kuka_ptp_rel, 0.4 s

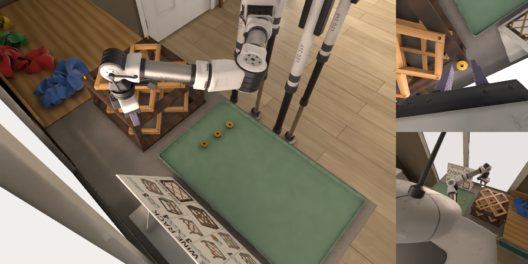R joints -39 98 79 81 83 102 155, 816 -25 201, 0 0 -100, 33 94 0, 40. Torso joints 687. Base. Camera 1024 527 934, -35 -41 -84, -72 70 -4

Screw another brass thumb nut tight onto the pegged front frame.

PTP_REL {A1 -10.90, A2 3.68, A3 0.97, A4 10.73, A5 -5.48, A6 -2.68, A7 -35.65}
